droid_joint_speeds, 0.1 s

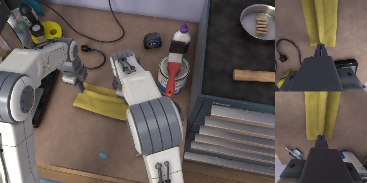R joints -27 31 99 0 50 -57, 676 22 53, 0 0 -100, 100 -9 0, 3. L joints 2 27 107 0 46 -97, 693 199 54, 0 0 -100, -100 9 0, 2. Torso joints 556. Camera 294 -100 924, 44 10 -89, 19 -98 -1

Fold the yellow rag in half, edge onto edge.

[0.02, 0.10, -0.07, 0.00, -0.04, -0.02, 0.96, 0.00, 0.11, -0.07, 0.00, -0.04, 0.00, 0.96, 0.000]
